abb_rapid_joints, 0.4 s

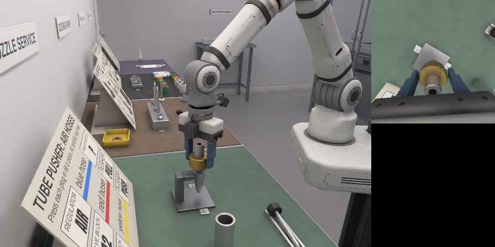R joints -36 30 103 0 47 160, 488 316 128, 0 0 -100, -84 55 0, 61. Torso joints 539. Base. Camera 425 1010 508, 13 -92 -37, -99 -14 0
MoveAbsJ [-36.4,29.9,102.7,0.0,47.1,159.6], vmax, fine, tool0;
g_MoveTo 61.1;
Set_torso [539.0];
Set_base [0.0,0.0,0.0];

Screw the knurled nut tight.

MoveAbsJ [-36.5,29.8,102.9,0.1,46.9,111.3], vmax, fine, tool0;
